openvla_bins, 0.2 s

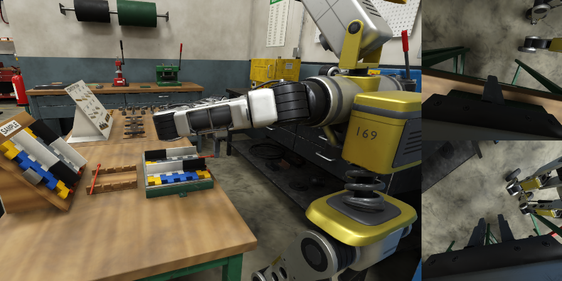R 460 -67 976, -2 94 34, 2 34 -94, 28. L 22 57 936, -2 94 34, 31 33 -89, 0. Base. Camera 412, 2 -94 -34

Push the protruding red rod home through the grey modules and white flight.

128 128 128 128 128 128 64 124 128 127 128 128 128 0 128 128 128
